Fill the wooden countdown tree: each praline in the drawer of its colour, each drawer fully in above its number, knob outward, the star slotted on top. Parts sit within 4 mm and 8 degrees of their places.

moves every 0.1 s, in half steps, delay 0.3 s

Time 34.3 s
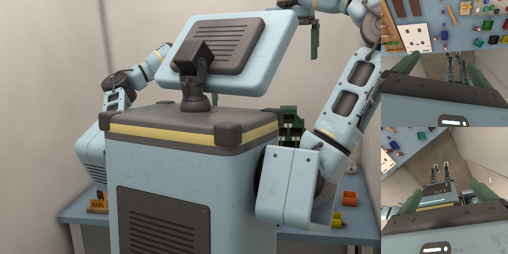C517 R565537508500600500583500444110e601520451 L507589610500600500583500444110e440562583

hold
B501501500
B504505502
B508511503
B512516505
B516521506
B519525507
B522529508
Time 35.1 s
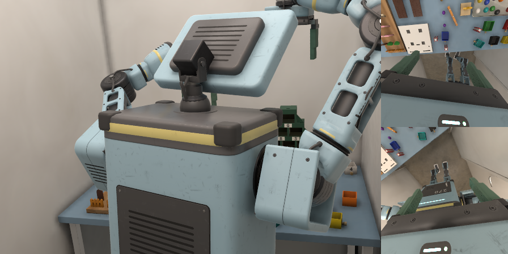C517 R564537511500600500583500445110e599520457 L505589613500600500583500445110e437562588

B524532509
B526534510
B527536511
B528537511
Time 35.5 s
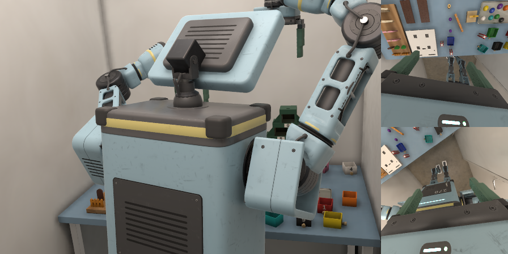C517 R558537527500600500585500447110e595520473 L497589627500600500585500447110e429562600

B528538511
B528537510
B526535510
B524532509
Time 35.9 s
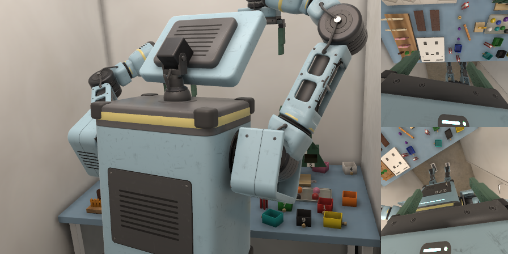C517 R550537547500600500586500450110e588520495 L485589645500600500586500450110e418562617

B522529509
B520526508
B517522506
B514518505
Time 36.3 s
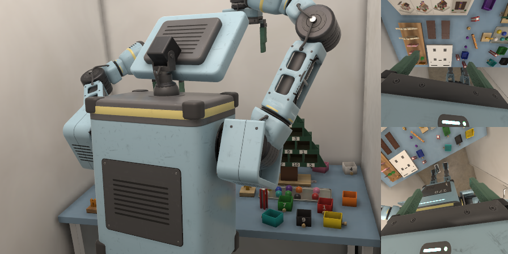C517 R541537567500600500588500452110e581520515 L473589663500600500588500452110e408562631

B510513504
B506508502
hold
hold
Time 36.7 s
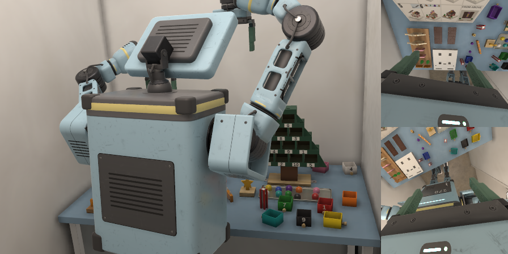C517 R535537578500600500589500454110e577520526 L466589673500600500589500454110e402562639

hold
hold
hold
R509500517501500499500
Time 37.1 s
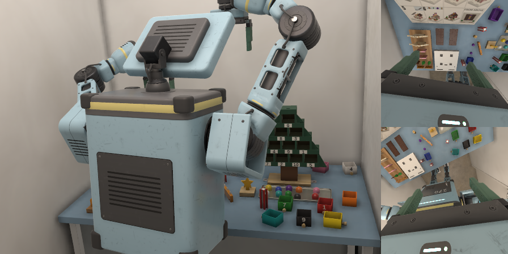C517 R535537579500600500589500454110e576520526 L465589674500600500589500454110e402562640

R521500528504500498495
R534502540506500497500
R541506550507500496491e502508516
R547516558507500496500
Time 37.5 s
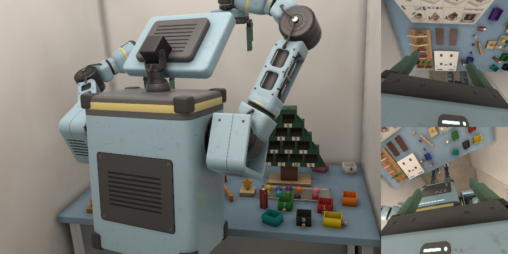C517 R536537581501600501589500454110e577521528 L465589674500600500589500454110e401562640

R550528558510502495494
R551548548510506495500
R549570535508508497495e538526495
R545582526506508497500
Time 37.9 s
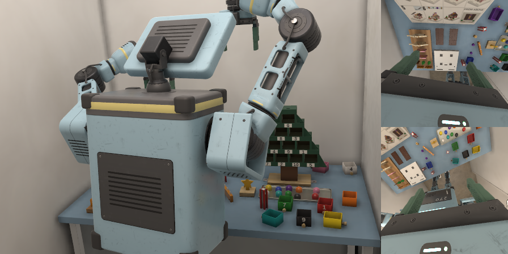C517 R545539592503600505589500454093e579524532 L465590674500600500589500454110e401562640

R539584520506508497494
R535594519506508497500
R533592517506508497495e537534490
R533592515506508497500
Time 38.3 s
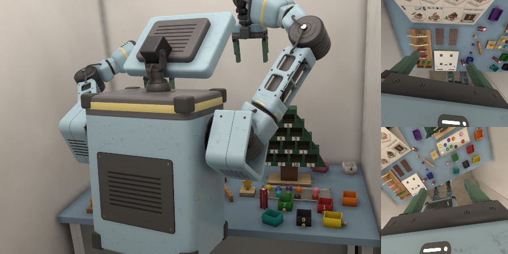C517 R555554599506599511586500449082e587530531 L465589674500600500589500454110e401562640

R533592512506508497495
R534594513506508497500
R535592519504508496497e524532501
R527592520503508497500
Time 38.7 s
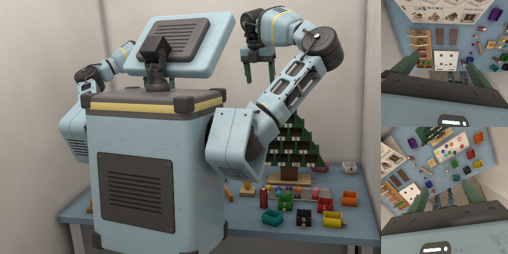C517 R563574603510599514583500444072e595538529 L465589674500600500589500454110e401561640

R522592518504508498500
R523592516504510498500
R526600513501510499496e513534512
R524600515501508499500
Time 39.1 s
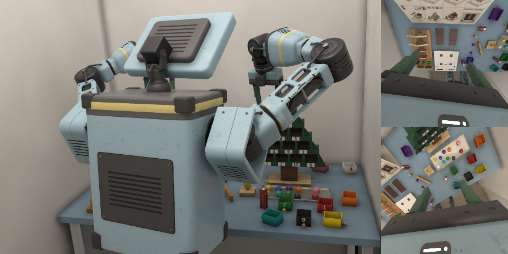C517 R569595607513598516579500439069e600546530 L465590674500600500589500454110e401562641

R519592518501508499500
R519592515501510499500
R517586514501508499496e506534520
R517578511503508500500
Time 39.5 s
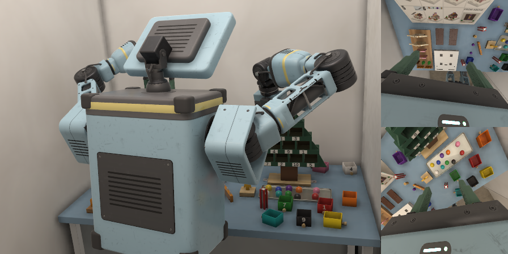C517 R574616610515597517575500433065e603554534 L465589674500600500589500454110e401562640

R517570511503506500500
R516560509501506499500
R512546508
R506526505500502500500
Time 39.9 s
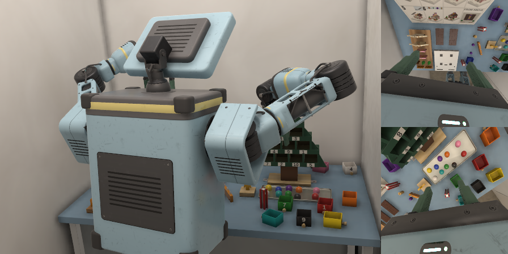C517 R578634613517597517570500429061e604562538 L465589674500600500589500454110e401562640

hold
hold
hold
R500506500500506500503
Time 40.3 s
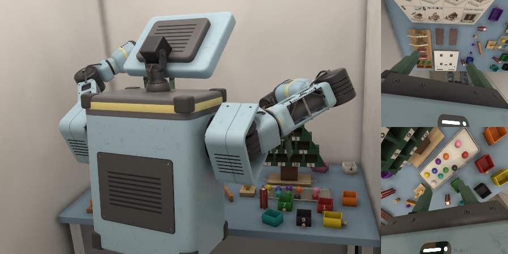C517 R580642614517597516568500427061e604565540 L465589674500600500589500454110e401562640

R501514501499514501496
R503520503497520503500e492502514
R504522504496524504493
R507528504497528506500
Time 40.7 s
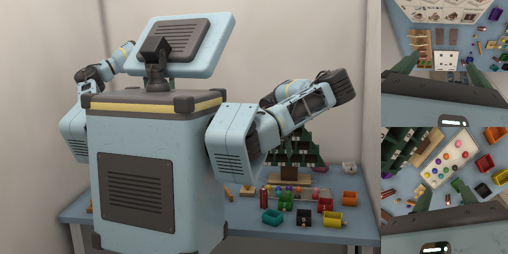C517 R580643614518597516566500425064e604566541 L465589674500600500589500454110e401562640

R507536504496532507497
R510536504496534507500
R510534504497536506497
R510536504499536507500
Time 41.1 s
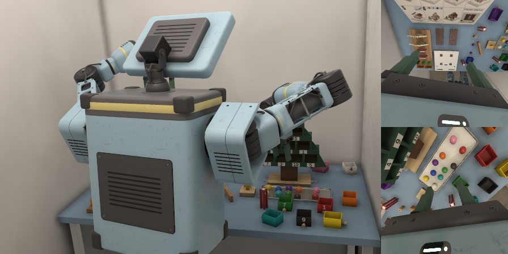C517 R581649615517598510551500414051e603568544 L465589674500600500589500454110e402562640

R507536504497536509497
R507536504497536509500
R507536507499536507497
R507538507500536508500
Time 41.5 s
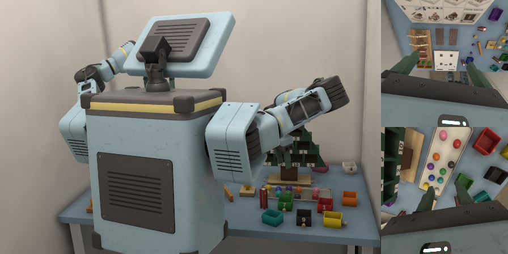C517 R584656616513599504526500403045e602573548 L465589674500600500589500454110e401562640

R507538507502536507497
R509538505502534507500e497518509
R507536504502532507500
R509530505502530507500
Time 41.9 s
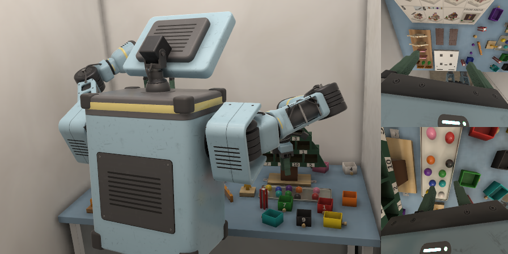C517 R585664617507600500499500400039e602579550 L465589674500600500589500454110e401562640

R506526505500526506497
R504522504502520504500
R503516503502514504500 L500500500
R504508501501508501500
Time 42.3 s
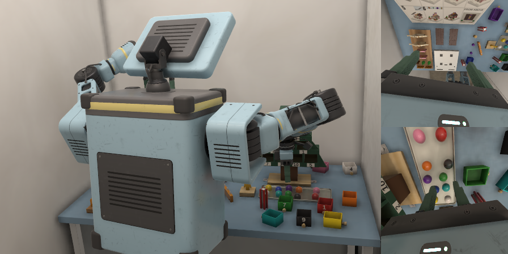C517 R587672618502600500475500403036e601583551 L465589674500600500589500454110e401562640

hold
hold
hold
R499514501
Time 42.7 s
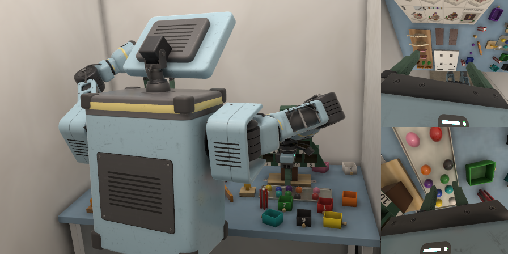C517 R588675619500600500467500406036e601585551 L465589674500600500589500454110e401562640

R499528501
R497536500
R500536500
R500538500
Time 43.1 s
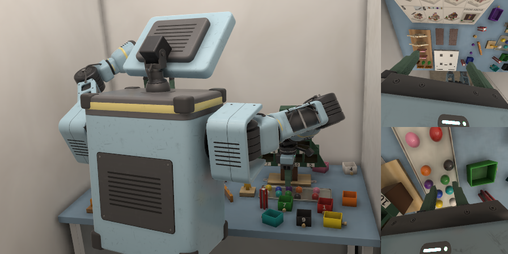C517 R588677619500600500467500406036e601587552 L465589674500600500589500454110e402562640

R500536500
R500528500499502501500
R499520501
R499510501500500500500
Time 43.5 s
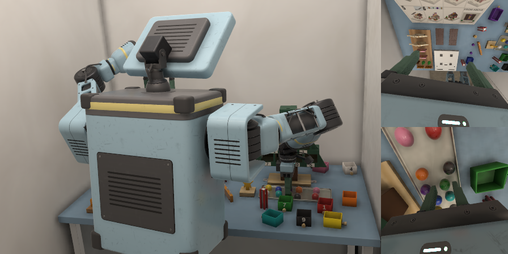C517 R587685619500600500467500406036e600591553 L465589674500600500589500454110e402562640

hold
hold
R500500500500500500497
hold
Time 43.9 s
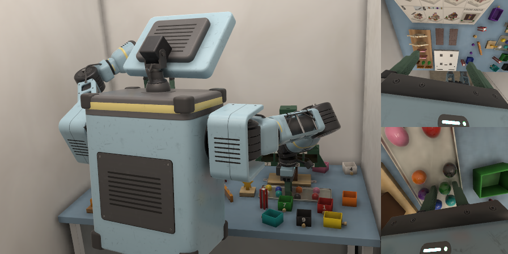C517 R587688619500600500466500406036e599593554 L465589674500600500589500454110e402562640

R500500500500500500497
hold
R500500500500500500497
hold
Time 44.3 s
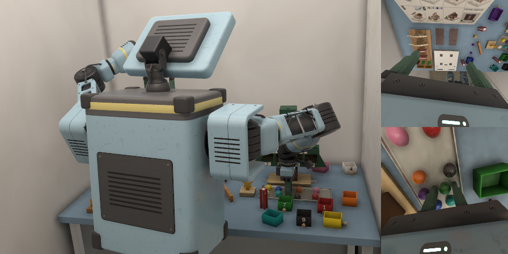C517 R587688619500600500466500406030e599593554 L465589674500600500589500454110e402562640

R499500499500500500497
hold
R500500500
hold
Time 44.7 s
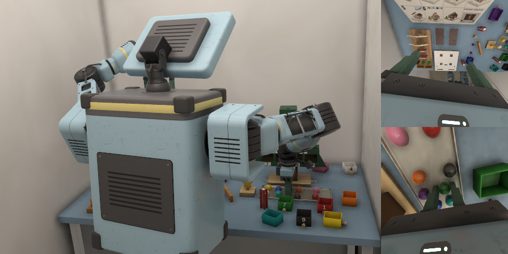C517 R587688619500600500466500406026e599593554 L465589674500600500589500454110e402562640

hold
R500484500
R500466500
R499446501
R496440496
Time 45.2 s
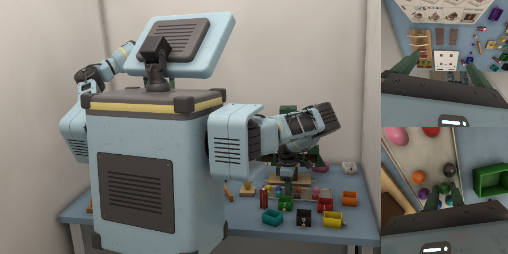C517 R587687619500600500466500406026e599593554 L465589674500600500589500454110e402562640

R489452471e518458473
R483472440
R478488424
R475498421
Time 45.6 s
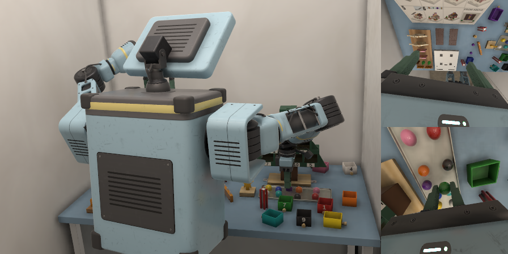C517 R586676617500600500466500406026e602585550 L465589674500600500589500454110e401562640

R477504434
R482512450e519516463
R489520473
R498526490
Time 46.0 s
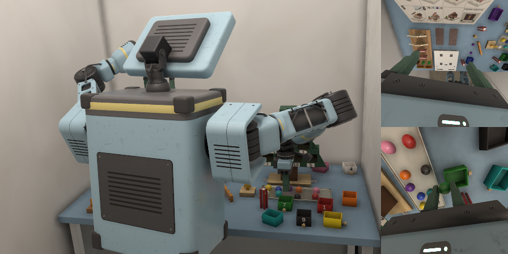C517 R581675601500600500466500406026e607581540 L465589674500600500589500454110e402562640

R500516500
R500508500
hold
hold
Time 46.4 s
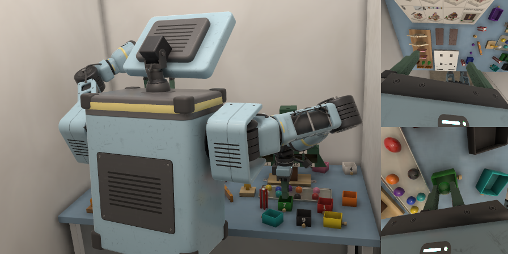C517 R580679597500600500466500406026e609585537 L466589674500600500589500454110e402562640

R500506497
R500514494
R500520494
R500520497501498499500
R499522499
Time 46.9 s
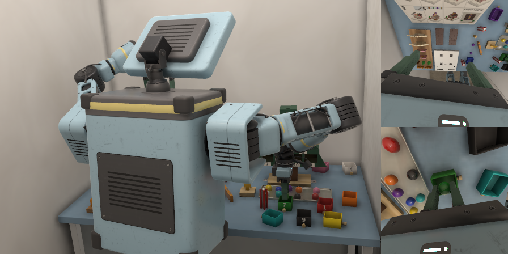C517 R580680597500600500466500406026e609586537 L465589674500600500589500454110e402562640

R497520500500500500500
R499518501
R500516500500500500504
hold
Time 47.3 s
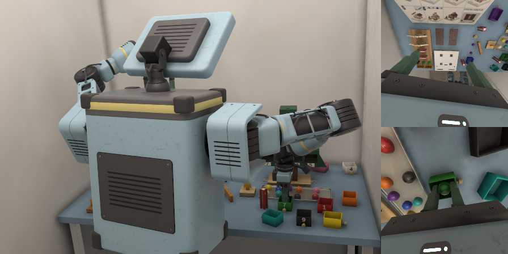C517 R579684596500600500467500406026e608588538 L465589674500600500589500454110e402562640

hold
R500500500
hold
hold
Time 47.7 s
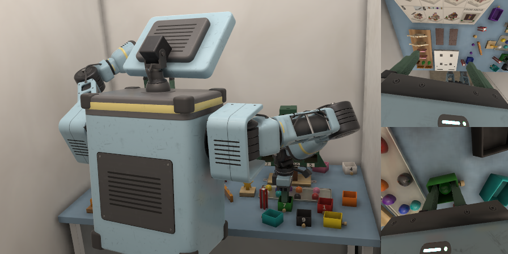C517 R579687596500600500467500406030e608590539 L465589674500600500589500454110e402562640

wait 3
R500484500
R500468500
R499462501
R497464500
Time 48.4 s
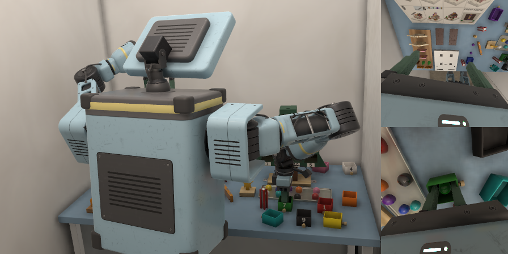C517 R579686596500600500467500406030e608589538 L465589674500600500589500454110e402562640

R500466500500498500500
R499472499499492499505
R500484497498486496500
R500496497498480496500
